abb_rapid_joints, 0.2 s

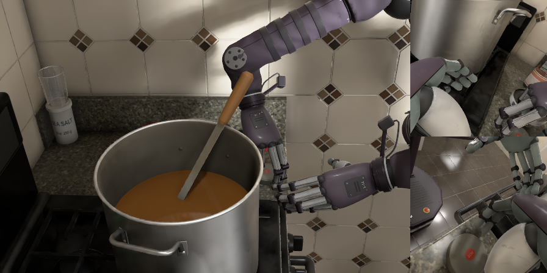R joints 14 37 14 81 5 78 -116, 564 -250 941, 0 0 -100, -42 91 0, 85, tips 15 -8 140, 24 92 141, 6 92 141, -9 32 70, -22 32 63. L joints -10 44 48 128 54 -78 14, 489 -141 1007, 56 -66 -50, -77 -64 0, 114, tips 15 33 132, 21 -117 136, 4 -117 136, -13 -118 132, -28 -115 116. Torso joints 521. Camera 581 674 1668, 11 -82 -57, -99 -10 -5
T_ROB_R: MoveAbsJ [14.3,37.0,13.9,81.4,4.9,78.0,-115.9], vmax, fine, tool0;
T_ROB_R: g_MoveTo 85.2;
T_ROB_R: Set_thumb [14.7,-8.2,139.7];
T_ROB_R: Set_index [24.1,92.1,140.8];
T_ROB_R: Set_middle [6.0,92.1,140.5];
T_ROB_R: Set_ring [-8.8,31.8,70.1];
T_ROB_R: Set_little [-22.0,31.9,62.8];
T_ROB_L: MoveAbsJ [-9.7,44.1,47.6,128.2,54.3,-78.0,13.6], vmax, fine, tool0;
T_ROB_L: g_MoveTo 114.2;
T_ROB_L: Set_thumb [15.1,33.4,132.3];
T_ROB_L: Set_index [21.0,-116.6,136.4];
T_ROB_L: Set_middle [4.0,-116.8,136.3];
T_ROB_L: Set_ring [-12.5,-117.8,131.7];
T_ROB_L: Set_little [-28.4,-115.1,115.7];
Set_torso [521.1];

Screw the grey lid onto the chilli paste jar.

T_ROB_R: MoveAbsJ [14.4,37.2,13.9,81.6,4.8,77.5,-116.2], vmax, fine, tool0;
T_ROB_R: g_MoveTo 85.5;
T_ROB_R: Set_thumb [14.7,-8.4,139.7];
T_ROB_R: Set_index [24.2,92.3,140.8];
T_ROB_R: Set_middle [6.0,92.2,140.6];
T_ROB_R: Set_ring [-8.8,31.8,70.2];
T_ROB_R: Set_little [-22.0,31.9,62.9];
T_ROB_L: Set_thumb [15.1,33.4,133.3];
T_ROB_L: Set_index [21.0,-116.6,137.4];
T_ROB_L: Set_middle [4.0,-116.8,137.3];
T_ROB_L: Set_ring [-12.6,-117.6,131.2];
T_ROB_L: Set_little [-28.3,-117.7,113.8];
